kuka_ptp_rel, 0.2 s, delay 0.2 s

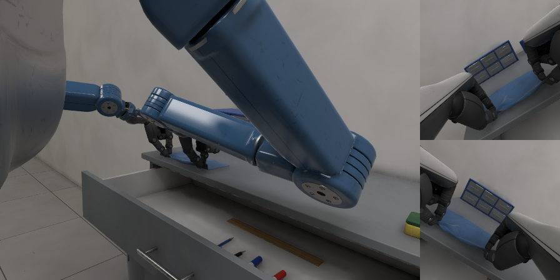R joints 23 47 -45 126 -9 -102 90, 657 -343 187, 31 -17 -94, 67 -67 34, 0, tips 20 59 175, 24 78 177, 9 64 89, -14 61 79, -31 59 72. L joints 66 16 -86 85 36 -32 43, 789 -217 186, 18 -32 -93, -66 66 -35, 0, tips 22 -55 177, 24 -71 178, 9 -64 89, -14 -61 79, -31 -59 72. Torso joints 399. Camera -266 -347 449, 98 -3 -20, -1 -100 5

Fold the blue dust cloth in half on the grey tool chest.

R: PTP_REL {A1 0.08, A2 -0.10, A3 0.00, A4 0.09, A5 -0.01, A6 -0.18, A7 -0.10}
R: SET_thumb({thumb_x -1.2, thumb_y -14.0, thumb_z 6.4})
R: SET_index({index_x -2.5, index_y 12.9, index_z 5.9})
R: SET_middle({middle_x 0.1, middle_y -0.1, middle_z 1.9})
R: SET_ring({ring_x 0.2, ring_y -0.6, ring_z 1.7})
R: SET_little({little_x -0.2, little_y -0.1, little_z 1.7})
L: PTP_REL {A1 0.03, A2 0.16, A3 0.05, A4 0.26, A5 0.00, A6 -0.12, A7 0.04}
L: GRIP(0.5)
L: SET_thumb({thumb_x -1.3, thumb_y 14.8, thumb_z 6.7})
L: SET_index({index_x -2.9, index_y -16.3, index_z 8.7})
L: SET_middle({middle_x 0.0, middle_y 0.7, middle_z 3.6})
L: SET_ring({ring_x 0.7, ring_y 1.2, ring_z 2.3})
L: SET_little({little_x -0.1, little_y 0.0, little_z 2.5})
